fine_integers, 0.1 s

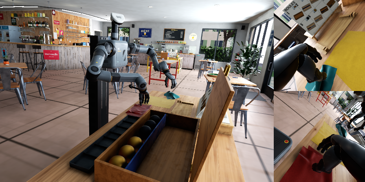R 407 -144 28, 0 0 -100, 2 100 0, 47, tips 17 16 124, 26 79 125, 6 80 125, -15 79 121. L 559 180 123, 0 0 -100, -93 37 0, 44, tips 17 -16 123, 26 -77 125, 6 -77 125, -15 -77 121. Base. Camera 848 -1445 495, -34 90 -26, 93 37 6
40656,-14401,2787,342,31402,73,4688,1688,1612,12368,2648,7923,12502,560,7976,12453,-1548,7942,12142,55863,17955,12278,17700,-25954,-57,4400,1682,-1641,12350,2628,-7693,12452,560,-7689,12465,-1530,-7732,12125,0,0,0

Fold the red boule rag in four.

40573,-14504,2174,349,31391,65,3270,1788,2812,12168,2548,7123,12402,560,7476,12353,-1553,7797,12142,55858,17964,12279,17701,-25953,-58,4385,1695,-1695,12388,2629,-7616,12499,560,-7614,12486,-1562,-7788,12121,8,-2,0
